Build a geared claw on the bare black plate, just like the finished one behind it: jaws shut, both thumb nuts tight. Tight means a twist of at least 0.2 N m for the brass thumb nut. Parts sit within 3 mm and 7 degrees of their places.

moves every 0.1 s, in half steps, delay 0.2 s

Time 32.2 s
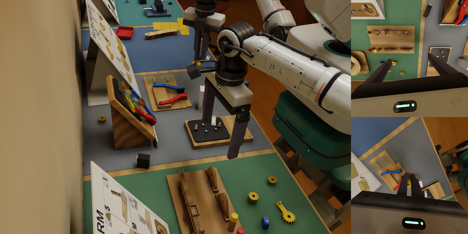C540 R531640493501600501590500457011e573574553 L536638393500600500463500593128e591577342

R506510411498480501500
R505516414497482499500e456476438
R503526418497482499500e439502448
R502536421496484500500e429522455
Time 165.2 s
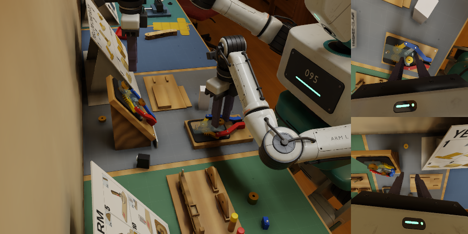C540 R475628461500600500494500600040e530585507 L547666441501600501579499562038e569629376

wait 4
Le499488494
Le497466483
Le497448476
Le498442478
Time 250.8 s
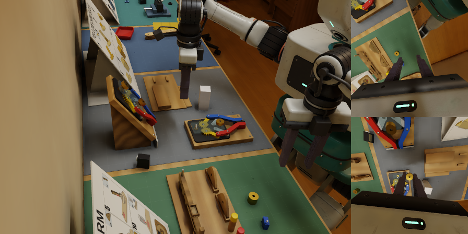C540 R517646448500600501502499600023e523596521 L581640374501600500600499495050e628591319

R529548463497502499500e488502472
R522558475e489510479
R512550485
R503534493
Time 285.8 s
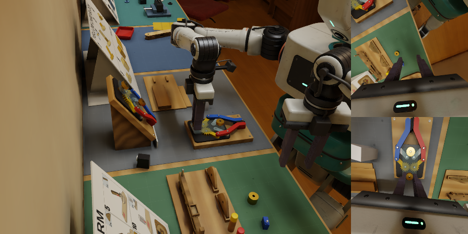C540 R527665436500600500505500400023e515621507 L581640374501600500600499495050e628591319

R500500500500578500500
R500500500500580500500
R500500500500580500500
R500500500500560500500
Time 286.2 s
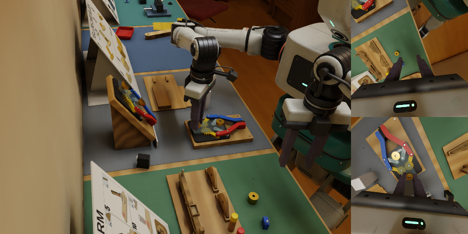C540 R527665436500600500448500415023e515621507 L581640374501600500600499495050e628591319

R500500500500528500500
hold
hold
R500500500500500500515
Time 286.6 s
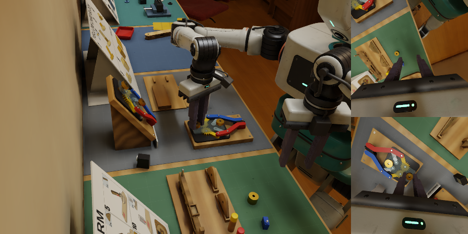C540 R527665436500600500422500438023e515621507 L581640374501600500600499495050e628591319

R500500500500500500514
hold
hold
hold
hold
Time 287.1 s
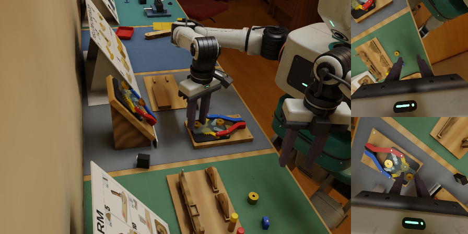C540 R527665436500600500422500438037e515621507 L581640374501600500600499495050e628591319

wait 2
R500500500500474500500
R500500500500426500500
R500500500500392500500
R500500500500382500500
R500500500500382500500
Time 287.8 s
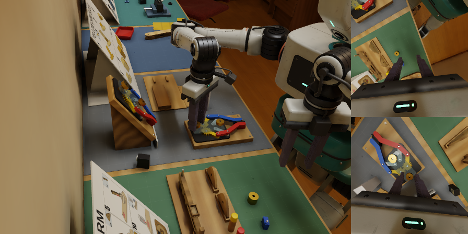C540 R527665436500600500449500414037e515621507 L581640374501600500600499495050e628591319

R498500501500382500500
R498500501500382500500
R500500500500382500500
R500500500500382500500
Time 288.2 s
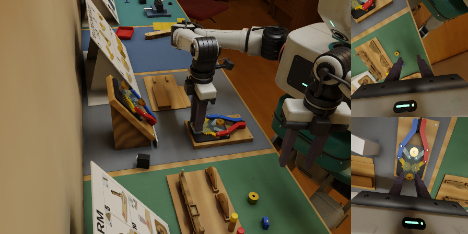C540 R527665437500600500536500407037e515622506 L581640374501600500600499495050e628591319

R500500500500382500500
R500500500500382500500
R502500499500380500500
R502500499500380500500
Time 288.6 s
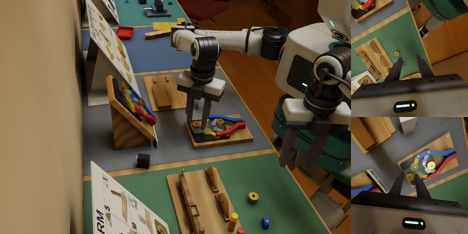C540 R527665437500600501595500469037e515623506 L581640374501600500600499495050e628591319

R500500500500382500500
R500500500500410500500
R500500500500456500500
hold
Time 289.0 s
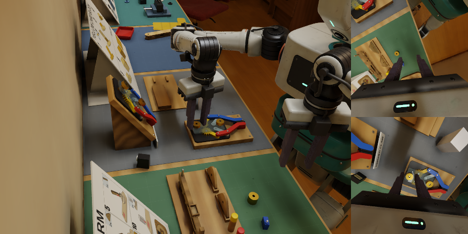C540 R527665436500600500585500553037e515625505 L581640374501600500600499495050e628591319

hold
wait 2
R498500501500500500496
hold
R500500500
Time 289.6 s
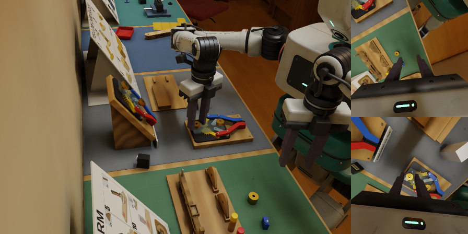C540 R527665436499600500578500562037e515625505 L581640374501600500600499495050e628591319

hold
R500500500500500500496
hold
R500500500500500500496
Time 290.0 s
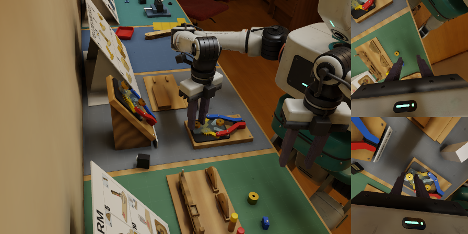C540 R526665436499600500578500562033e515625505 L581640374501600500600499495050e628591319

hold
R500500500500500500496
hold
R500500500500500500496
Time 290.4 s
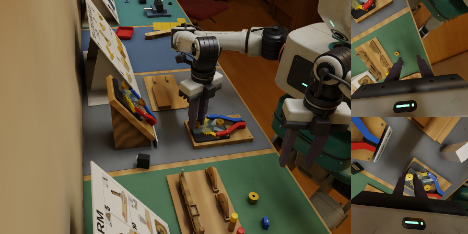C540 R526665436499600500578500562025e515625505 L581640374501600500600499495050e628591319

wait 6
R500500500500518500500
R500500500500550500500
R500500500500572500500
R500500500500578500500
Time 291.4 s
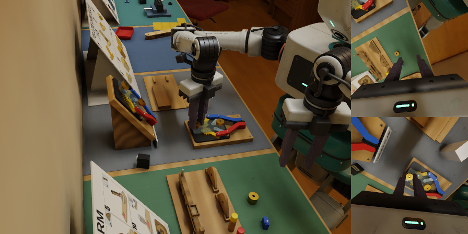C540 R526665436500600500582500558023e515625505 L581640374501600500600499495050e628591319

R500500500500578500500
R500500500500578500500
R500500500500578500500
R500500500500580500500
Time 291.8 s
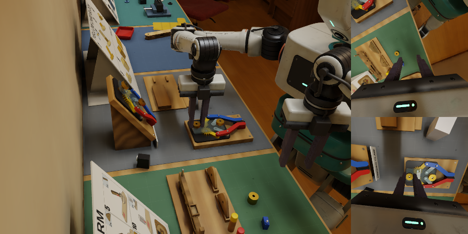C540 R527665437500600501600500505023e515625505 L581640374501600500600499495050e628591319

R500500500500580500500
R500500500500578500500
R500500500500578500500
R500500500500578500500
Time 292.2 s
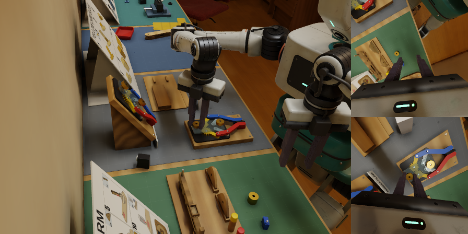C540 R527665437500600501585500448023e515624505 L581640374501600500600499495050e628591319

R500500500500578500500
R500500500500580500500
R500500500500580500500
R500500500500578500500
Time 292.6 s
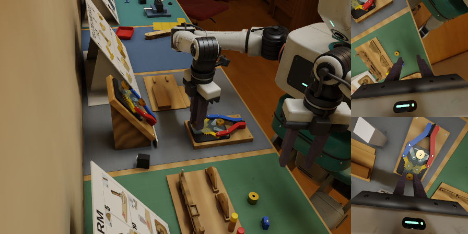C540 R527665437500600500542500409023e515624505 L581640374501600500600499495050e628591319

R500500500500578500500
R500500500500578500500
R500500500500578500500
R500500500500580500500
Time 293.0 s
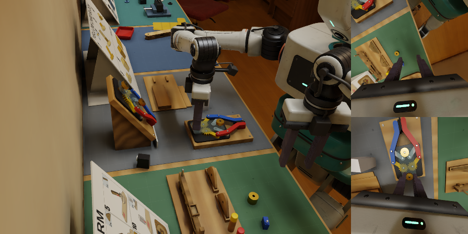C540 R527665436501600500483500401023e515624505 L581640374501600500600499495050e628591319

R500500500500580500500
R500500500500560500500
R500500500500528500500
hold
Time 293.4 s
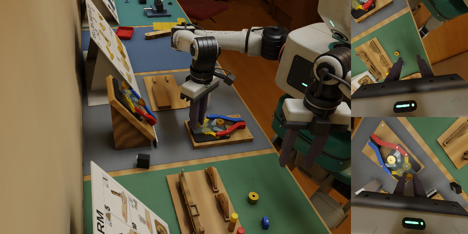C540 R527665436501600500430500429023e515624506 L581640374501600500600499495050e628591319

hold
R500500500500500500515
R500500500500500500514
hold
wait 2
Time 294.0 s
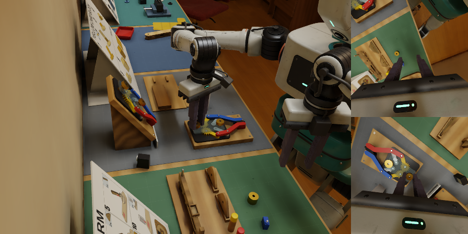C540 R527665436500600500422500438023e515624506 L581640374501600500600499495050e628591319

hold
hold
R500500500500474500500
R500500500500426500500
R500500500500392500500
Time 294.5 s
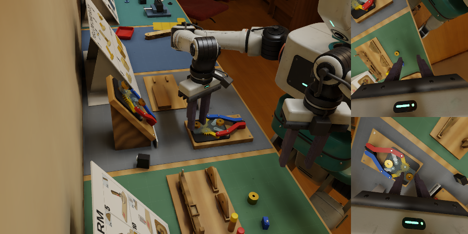C540 R527665436500600500422500438037e515624506 L581640374501600500600499495050e628591319

R500500500500382500500
R500500500500382500500
R498500501500382500500
R498500501500382500500
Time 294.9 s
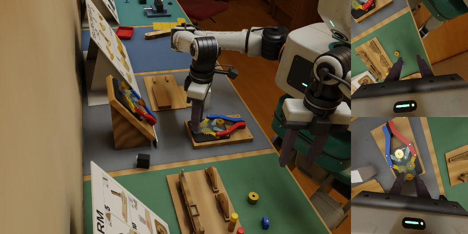C540 R527665436501600500480500402037e515625505 L581640374501600500600499495050e628591319

R500500500500382500500
R500500500500382500500
R501500502500382500500
R500500500500380500500
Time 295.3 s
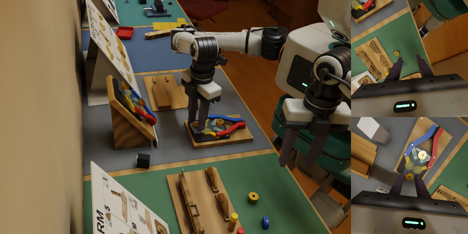C540 R527665437500600501564500423037e515626504 L581640374501600500600499495050e628591319

R500500500500380500500
R500500500500382500500
R500500500500382500500
R499500498500408500500
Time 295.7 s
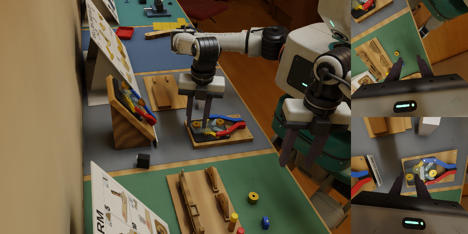C540 R527665437500600501600500503037e515626504 L581640374501600500600499495050e628591319

R500500500500456500500
hold
R500500500
hold
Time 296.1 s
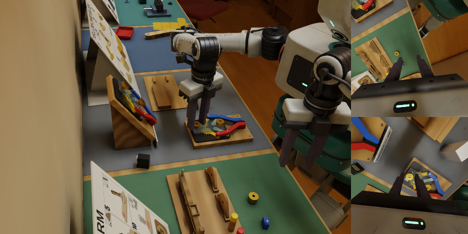C540 R526665436499600500578500562037e515627504 L581640374501600500600499495050e628591319

hold
R500500500500500500496
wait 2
R500500500500500500496
hold
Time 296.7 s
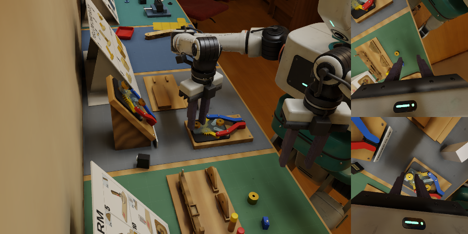C540 R526665436499600500578500562033e515627504 L581640374501600500600499495050e628591319

R500500500500500500496
hold
R500500500500500500496
hold
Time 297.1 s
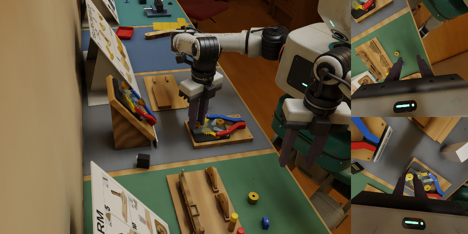C540 R526665436499600500578500562025e515627504 L581640374501600500600499495050e628591319

R500500500500500500496
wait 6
R500500500500518500500
R500500500500550500500
R500500500500572500500
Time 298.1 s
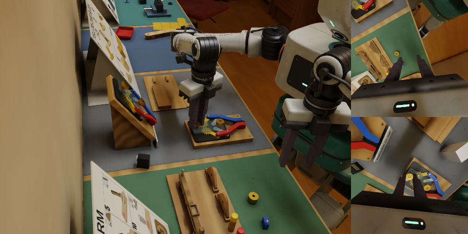C540 R526665436499600501578500562023e515627504 L581640374501600500600499495050e628591319

R500500500500578500500
R500500500500578500500
R500500500500578500500
R500500500500580500500
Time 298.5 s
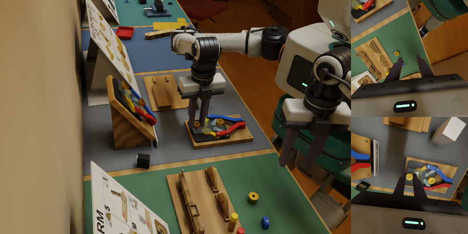C540 R527665436500600501598500520023e515627504 L581640374501600500600499495050e628591319

R500500500500580500500
R500500500500578500500
R500500500500578500500
R500500500500578500500
